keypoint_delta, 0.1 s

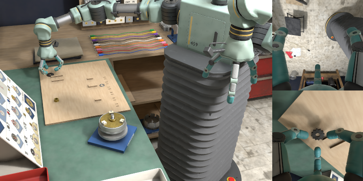R -433 789 1392, 0 100 0, 64 0 -76, 47, tips 0 -32 133, 27 16 133, -27 15 132. L 286 468 771, 0 100 0, -73 0 68, 142, tips 0 82 147, 71 -41 147, -71 -41 147. Base. Camera 1601, 1 54 84, 100 -2 0

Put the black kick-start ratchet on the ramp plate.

R501518500496500502501500496t500500500i500500500m500500500 L500500500500500500500500500
